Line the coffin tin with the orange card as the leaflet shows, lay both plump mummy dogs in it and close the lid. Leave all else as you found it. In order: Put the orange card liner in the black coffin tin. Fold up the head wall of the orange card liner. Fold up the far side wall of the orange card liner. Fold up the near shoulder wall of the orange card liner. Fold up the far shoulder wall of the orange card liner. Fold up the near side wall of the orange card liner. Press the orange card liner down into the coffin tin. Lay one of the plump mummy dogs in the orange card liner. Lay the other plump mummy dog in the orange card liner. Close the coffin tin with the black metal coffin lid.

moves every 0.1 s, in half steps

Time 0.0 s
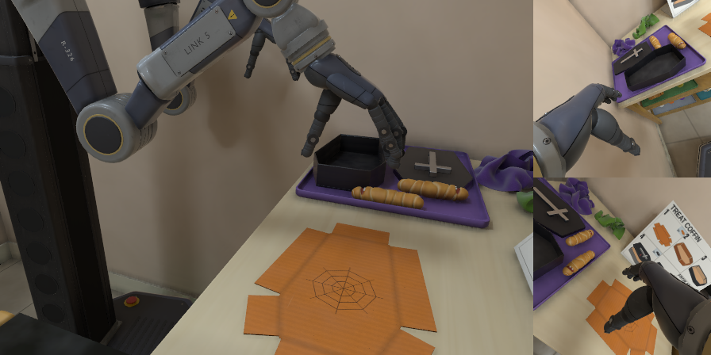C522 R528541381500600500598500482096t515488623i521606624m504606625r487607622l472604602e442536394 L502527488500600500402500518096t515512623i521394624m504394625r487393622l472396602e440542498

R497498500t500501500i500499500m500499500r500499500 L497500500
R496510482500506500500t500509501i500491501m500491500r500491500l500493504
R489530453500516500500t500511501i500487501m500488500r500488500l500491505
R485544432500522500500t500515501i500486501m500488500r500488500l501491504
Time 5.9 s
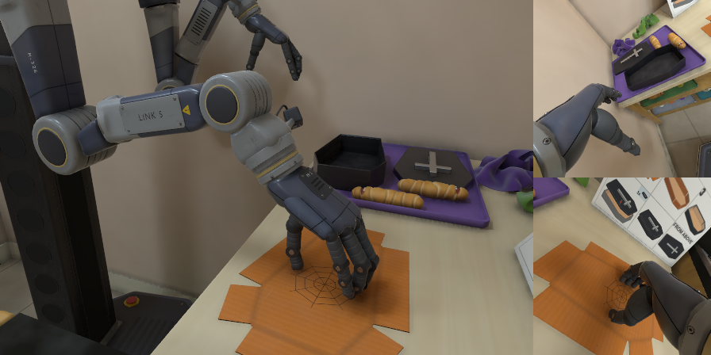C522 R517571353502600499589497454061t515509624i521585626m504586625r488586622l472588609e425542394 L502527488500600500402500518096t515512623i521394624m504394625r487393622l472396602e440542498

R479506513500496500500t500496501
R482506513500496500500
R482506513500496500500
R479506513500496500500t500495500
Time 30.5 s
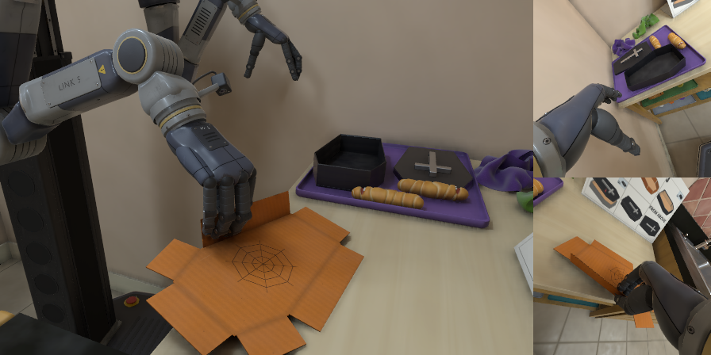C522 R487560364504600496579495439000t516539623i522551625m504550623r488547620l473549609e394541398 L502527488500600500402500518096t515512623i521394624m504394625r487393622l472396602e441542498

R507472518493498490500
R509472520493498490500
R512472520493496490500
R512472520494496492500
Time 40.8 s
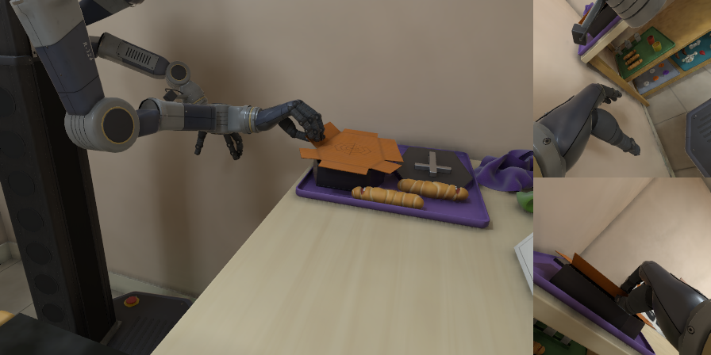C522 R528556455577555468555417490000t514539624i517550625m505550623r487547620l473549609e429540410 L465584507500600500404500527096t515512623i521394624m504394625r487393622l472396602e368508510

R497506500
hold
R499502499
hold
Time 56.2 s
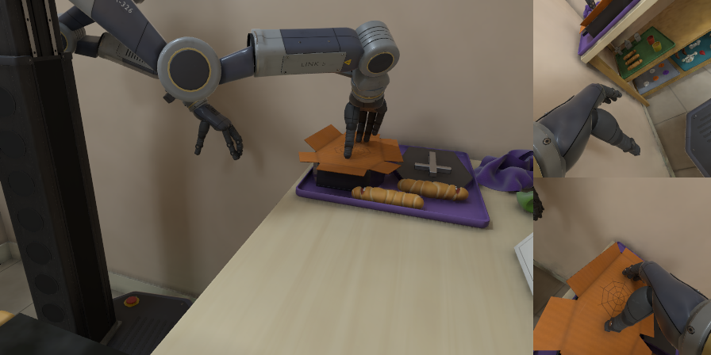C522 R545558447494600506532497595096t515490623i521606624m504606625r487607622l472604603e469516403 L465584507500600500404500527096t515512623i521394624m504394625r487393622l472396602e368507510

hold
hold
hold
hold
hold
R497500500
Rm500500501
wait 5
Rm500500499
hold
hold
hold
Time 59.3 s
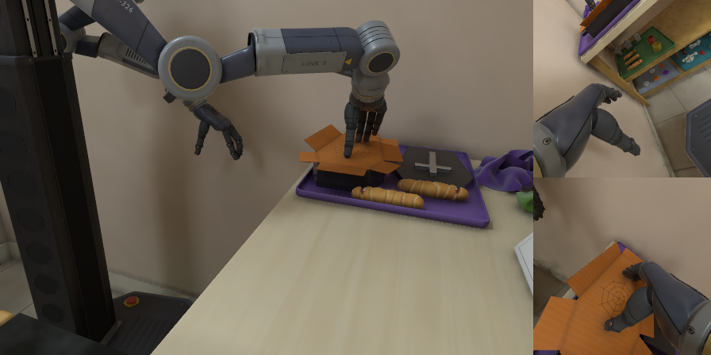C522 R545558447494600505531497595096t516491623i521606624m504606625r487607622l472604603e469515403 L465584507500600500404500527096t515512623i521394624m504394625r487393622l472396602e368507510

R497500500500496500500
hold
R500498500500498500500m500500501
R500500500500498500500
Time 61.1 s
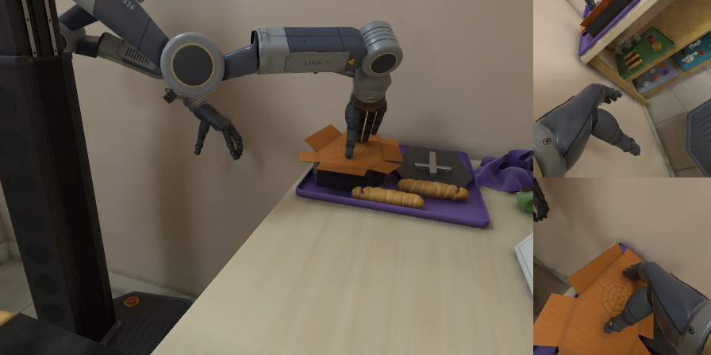C522 R545558447494600505527496596096t515488623i521606624m504607625r487607622l472604603e470514403 L465584507500600500404500527096t515512623i521394624m504394625r487393622l472396602e368507510

Rm500499500
R499504499
Rt500501500
R497504500
R497506500
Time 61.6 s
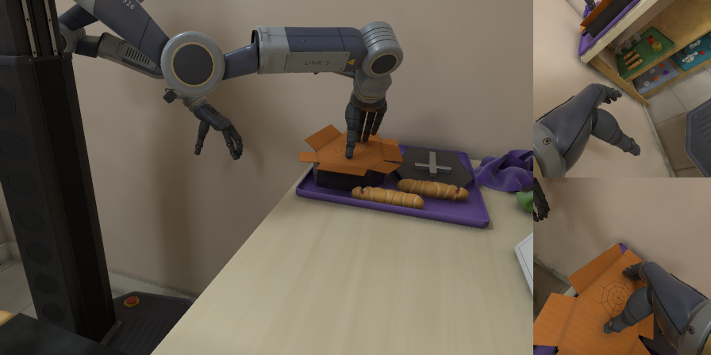C522 R545558447494600506527496596096t515487622i521606624m504607625r487607622l472604603e470514403 L464584507500600500404500527096t515512623i521394624m504394625r487393622l472396602e368508510

hold
R497506500t500502500m499499500
R497508500t500503500
R497510500m499498501
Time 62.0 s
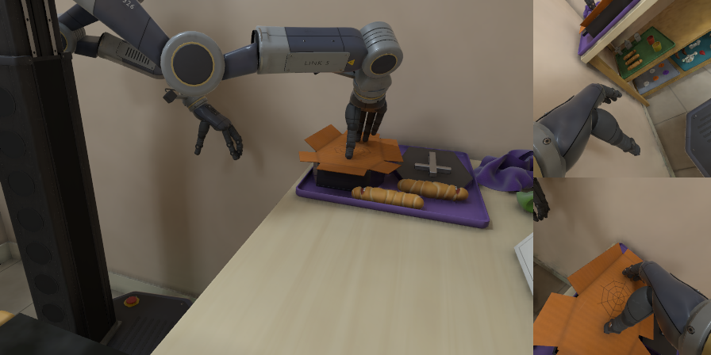C522 R545558447494600506527496596096t516487622i521606624m504607625r487607622l472604603e470514403 L464584507500600500404500527096t515512623i521394624m504394625r487393622l472396602e368508510

Rt500505502m499498501
R499512499t500506502
hold
R499514499499500501500t499505501m499498501
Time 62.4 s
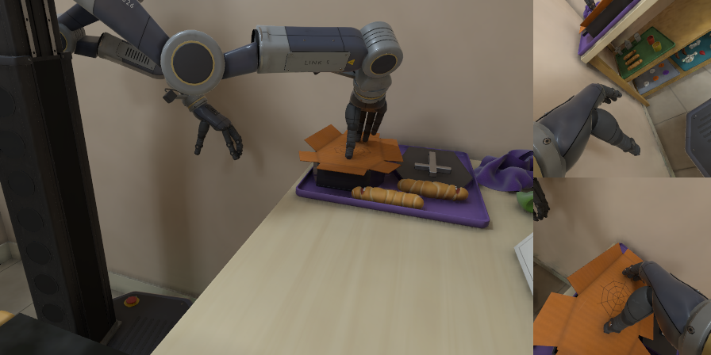C522 R545558447494600505527496596096t516488622i521606624m504607625r487607622l472604603e470513403 L464584507500600500404500527096t515512623i521394624m504394625r487393622l472396602e368508510

hold
hold
R497516500m499497501
hold
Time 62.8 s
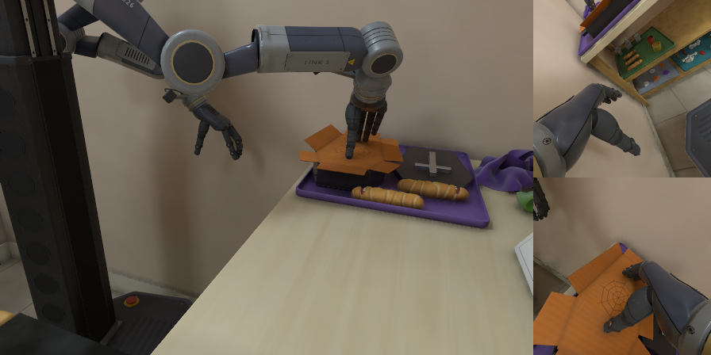C522 R545558447494600505527496596096t516488623i521606624m504607625r487607622l472604603e471513403 L464584507500600500404500527096t515512623i521394624m504394625r487393622l472396602e368508510

R497518500
Rt498504500
R496520499m498496501
hold
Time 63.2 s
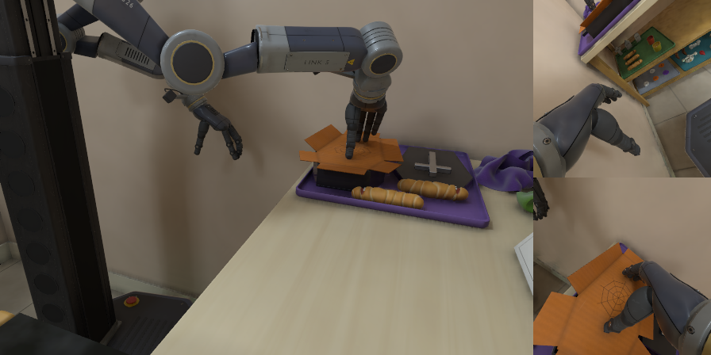C522 R545558447495600505527496596096t516488622i521606624m504607625r487607622l472604603e470513403 L464584507500600500404500527096t515512623i521394624m504394625r487393622l472396602e368508510

Rt498505501
R499520499m499496502
Rm499495502
Rt498505501
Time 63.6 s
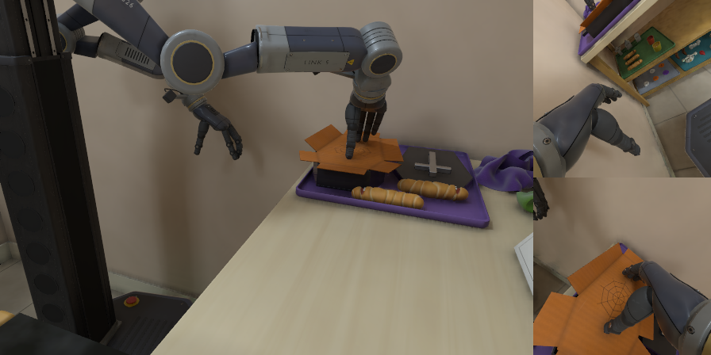C522 R545558447495600506527496596096t516487622i521606624m504607625r487607622l472604603e471513403 L464584507500600500404500527096t515512623i521394624m504394625r487393622l472396602e368508510

hold
hold
hold
hold
Rt497505501
hold
hold
hold
Rm498495502
Rt497506501
hold
Rt497505501
Rt497505501m499494501
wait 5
Rm499494501
hold
hold
hold
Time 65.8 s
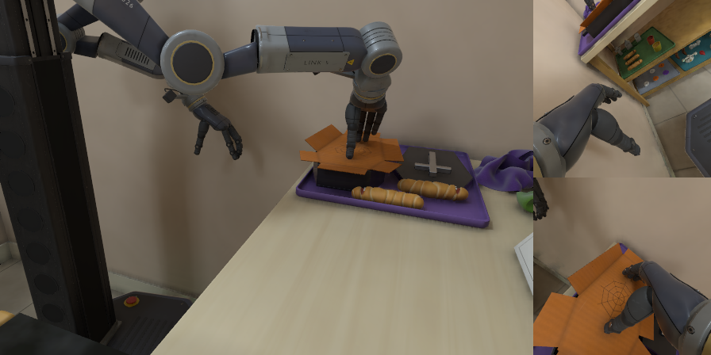C522 R546558447495600506527496596096t515488622i521606624m504607625r487607622l472604603e470513403 L464584507500600500404500527096t515512623i521394624m504394625r487393622l472396602e368508510

hold
hold
hold
hold
Rm500493502
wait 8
Rm500492502
hold
Rt498505501
hold
hold
R494516497
R494514497
R497510497
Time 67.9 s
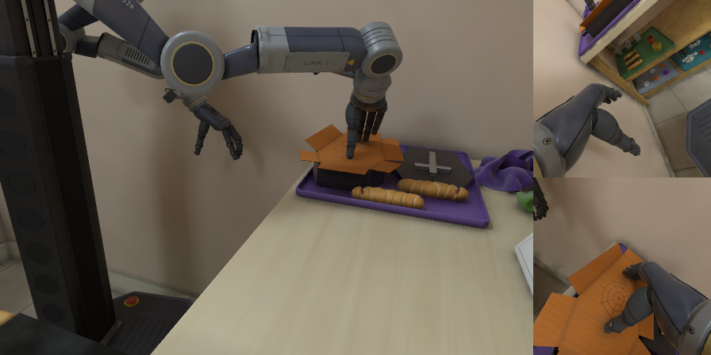C522 R546558447495600506527496596096t515488622i521606624m504607625r487607622l472604603e470514403 L464584507500600500404500527096t515512623i521394624m504394625r487393622l472396602e368508510

R496506499
R496502499
R494498497m500492501
R494492497t500502500
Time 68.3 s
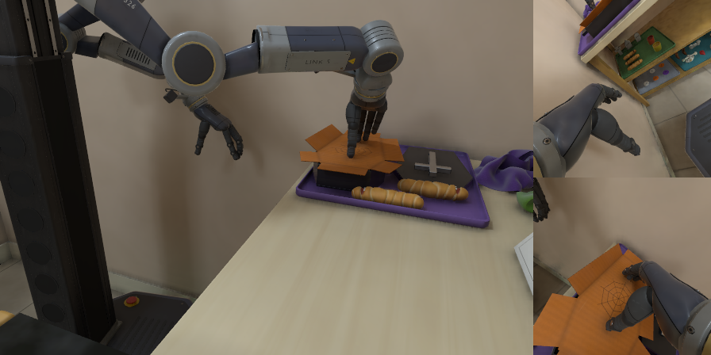C522 R545558447494600505527496596096t513492623i521606624m504601626r487607622l472604603e470514403 L465584507500600500404500527096t515512623i521394624m504394625r487393622l472396602e368508510

R494486497t501498500m500496500
R497480497t502496500m500503499
R499482499m500507499
R500488500t501498500
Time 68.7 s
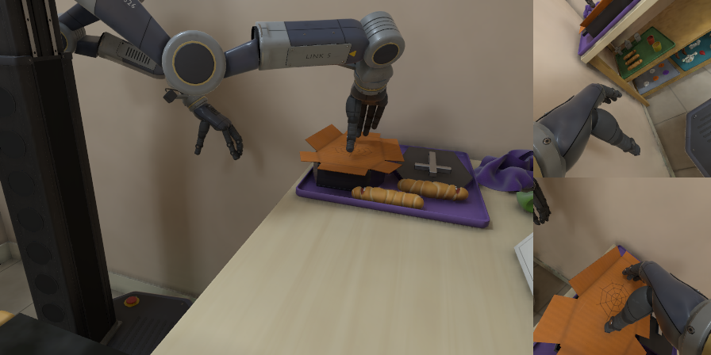C522 R545554447494600505527497596096t515488623i521606624m504604626r487607622l472604603e471513403 L465584507500600500404500527096t515512623i521394624m504394625r487393622l472396602e368507510

Rm500504499
hold
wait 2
R494498500 B502500500
R489498500 B504500500
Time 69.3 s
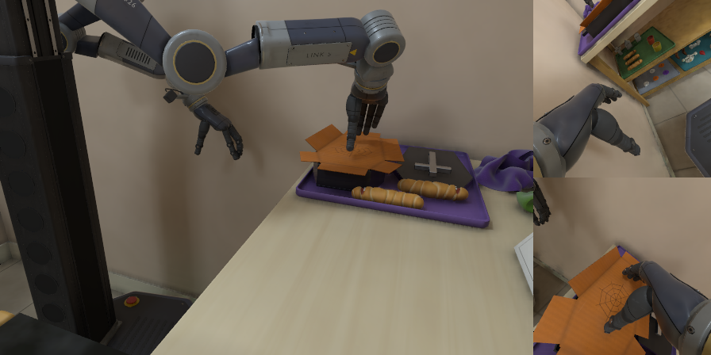C522 R545554447494600505527497596096t515488623i521606624m504606625r487607622l472604603e471513403 L465584507500600500404500527096t515512623i521394624m504394625r487393622l472396602e368507510

R486500500 B506500500
R483502503 B508499500
R479500505 B510499500
R476500505 B512500500
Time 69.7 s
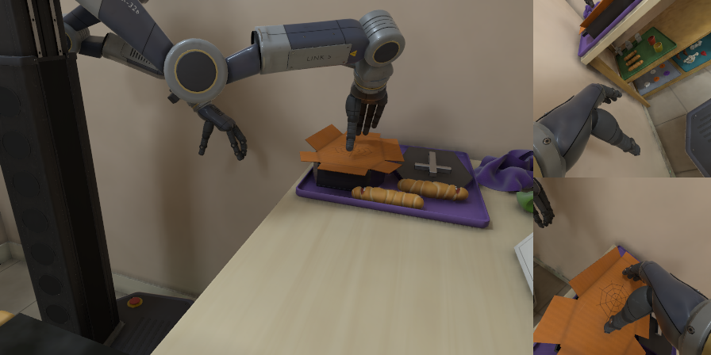C522 R545554447494600505527497596096t515488623i521606624m504606625r487607622l472604603e471517402 L468584506500600500404500527096t515512623i521394624m504394625r487393622l472396602e371508509

R473500505 B513500500
R470500507 B514499500
R469498506 B514499500
R468498505 B515499500
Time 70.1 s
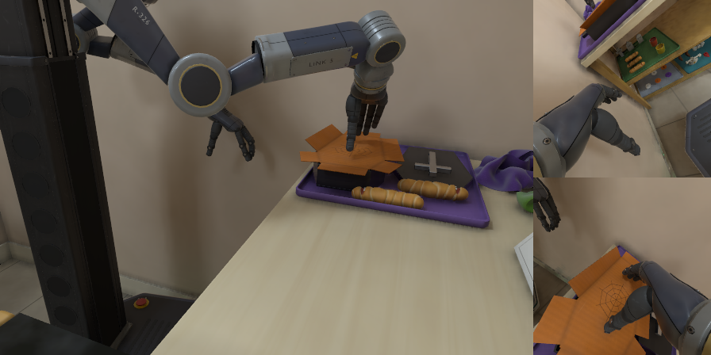C522 R545554447494600505527497596096t515488623i521606624m504606625r487607622l472604603e473522400 L474584505500600500404500527096t515512623i521394624m504394625r487393622l472396602e377508508

R466500506 B516499500
R468500507 B516499500
R468500507 B515499500
R468498507 B515500500
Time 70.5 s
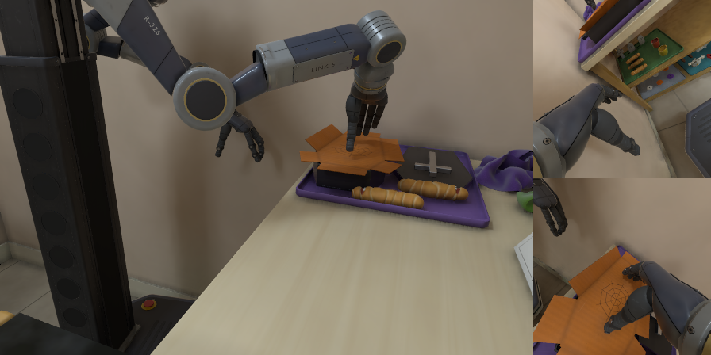C522 R545554447494600505527497596096t515488623i521606624m504606625r487607622l472604603e474526398 L481584503500600500404500527096t515512623i521394624m504394625r487393622l472396602e384508506

R469498506 B515500500
R472498506 B514499500
R475500503 B512499500
R477500503 B510500500
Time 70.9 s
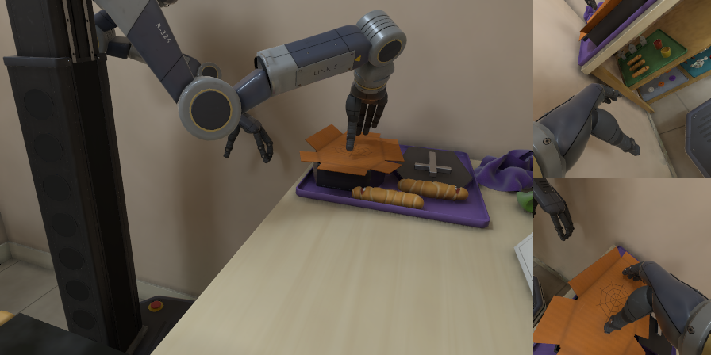C522 R545554447494600505527497596096t515488623i521606624m504606625r487607622l472604603e476529397 L487584502500600500404500527096t515512623i521394624m504394625r487393622l472396602e389507505

R480498503 B509500500
R483498503 B507499500
R487500502 B505499500
B503500500
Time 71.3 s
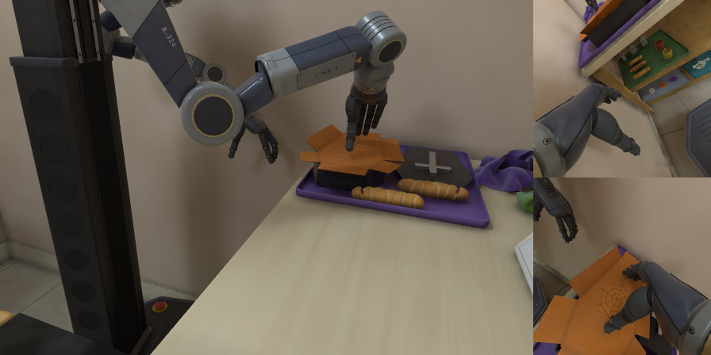C522 R545554447494600505527497596096t515488623i521606624m504606625r487607622l472604603e477531396 L490584501500600500404500527096t515512623i521394624m504394625r487393622l472396602e392507504

R496498499
hold
hold
hold
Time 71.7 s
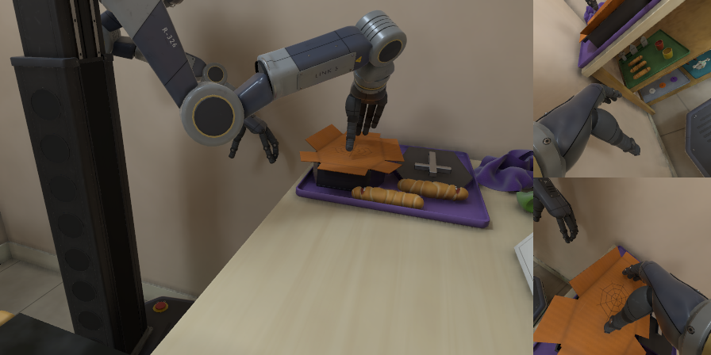C522 R545554447494600505527497596096t515488623i521606624m504606625r487607622l472604603e477531396 L490584501500600500404500527096t515512623i521394624m504394625r487393622l472396602e393507504

hold
R491498483503502497500t500504501i500491501m500494500r500495500l500496502
R483496466507504496500t500511501i500484501m500487500r500488500l500490505
R478496459508504494500t500511501m500487500l500490505
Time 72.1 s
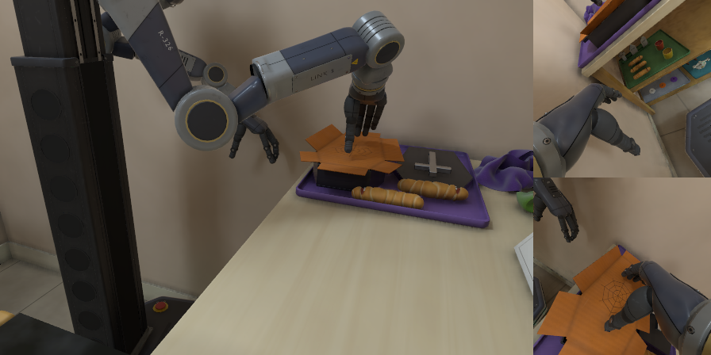C522 R543554444495600507528494596091t515492624i521597625m504600625r487602622l472598606e474533395 L490584501500600500404500527096t515512623i521394624m504394625r487393622l472396602e393508504

R478496459508504494500t500513500i500495500m500488500r500489500l500495502
R478496459508504494500t500505500i500497500m500494500r500496500l500496501
R480496461508504494500t500505500r500496500
R478498462508504494500t500505500i500495500m500499500r500496500
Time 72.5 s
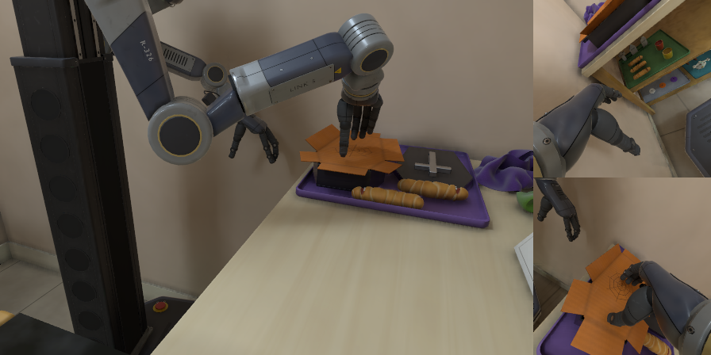C522 R539553435501599514531487594071t515503624i521589625m504589625r487593622l473588609e466537392 L490584501500600500404500527096t515512623i521394624m504394625r487393622l472396602e393508504

R480496461510504496500t500501500i500499500r500498500
R481496462508504494500t500501500r500498500
R483496463508504494500t500499500
R481496462508504494500
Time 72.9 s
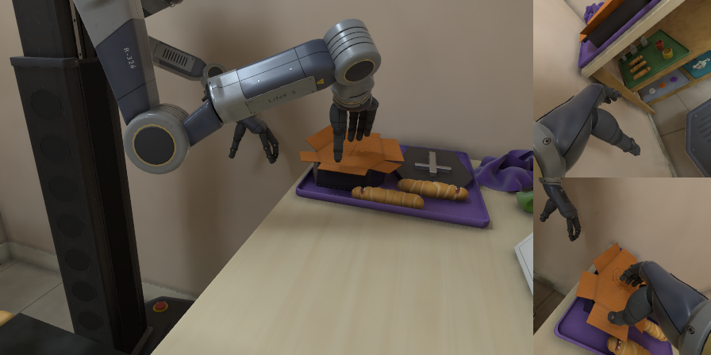C522 R536552427505598521533479592068t515505624i521588625m504589625r487590622l473587610e459540390 L490584501500600500404500527096t515512623i521394624m504394625r487393622l472396602e393508504

R481496462508504494500
R480498461507504496500
R480500463507504496500
R487510479508502497500
